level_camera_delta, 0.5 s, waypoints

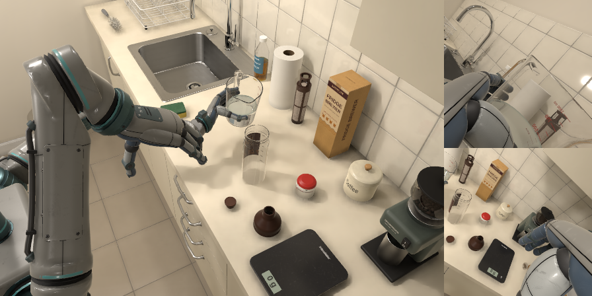R -99 436 406, 0 100 0, 91 0 41, 93, tips 15 -10 122, 21 103 119, 4 105 123, -13 105 119, -28 101 98. L 61 736 941, 98 7 17, 16 18 -97, 93, tips 14 13 119, 20 -113 112, 3 -112 119, -13 -112 115, -28 -104 97. Camera 916, 0 71 70, 100 0 0

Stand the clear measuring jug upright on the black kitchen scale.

R499499499500500500500 L509456467537493505500t502473503i500508503m501511503r500503501l500500500
